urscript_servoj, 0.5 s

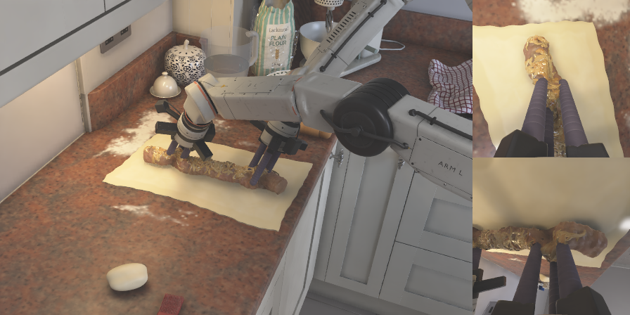R joints 127 12 25 99 -27 -18 87, 675 -61 26, 29 33 -90, -72 -54 -43, 24. L joints 100 -18 6 31 14 -46 32, 881 -62 26, 43 -22 -88, -1 -97 24, 22. Torso joints 779. Camera 366 937 807, 28 -77 -57, -93 -37 5
servoj([2.2228, 0.2130, 0.4306, 1.7247, -0.4635, -0.3093, 1.5191]) # right
rq_move(201) # right
servoj([1.7476, -0.3213, 0.1082, 0.5458, 0.2444, -0.8082, 0.5606]) # left
rq_move(206) # left
set_torso([0.779])

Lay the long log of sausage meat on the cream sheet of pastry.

servoj([2.2445, 0.2059, 0.4393, 1.7303, -0.4464, -0.3278, 1.5305]) # right
rq_move(54) # right
servoj([1.7568, -0.3300, 0.1093, 0.5326, 0.2493, -0.8415, 0.5838]) # left
rq_move(55) # left
